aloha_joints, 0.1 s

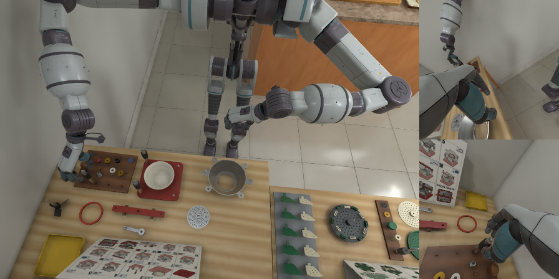R joints -42 110 23 101 52 -41 83, 655 -586 151, 0 1 -100, 87 -50 -1, 36, tips 21 30 153, 34 86 154, 9 86 154. L joints 76 52 -75 133 85 -60 -15, 415 24 225, -2 -2 -100, 2 100 -2, 23, tips 21 -28 153, 22 -88 154, 9 -54 93. Torso joints 545. Base. Camera 995 -63 1113, -50 -2 -87, -10 99 3
[1.333, 0.903, -1.309, 2.320, 1.483, -1.042, -0.259, 0.19, 0.021, -0.028, 0.153, 0.022, -0.088, 0.154, 0.009, -0.054, 0.093, -0.727, 1.928, 0.400, 1.759, 0.906, -0.708, 1.450, 0.30, 0.021, 0.030, 0.153, 0.034, 0.086, 0.154, 0.009, 0.086, 0.154, 0.545, 0.000, 0.000, 0.000]

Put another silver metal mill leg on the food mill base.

[1.333, 0.904, -1.309, 2.320, 1.484, -1.041, -0.260, 0.20, 0.021, -0.028, 0.153, 0.022, -0.089, 0.154, 0.009, -0.054, 0.093, -0.786, 1.940, 0.414, 1.746, 0.857, -0.681, 1.507, 0.30, 0.021, 0.030, 0.153, 0.033, 0.085, 0.154, 0.010, 0.085, 0.154, 0.545, 0.000, 0.000, 0.000]
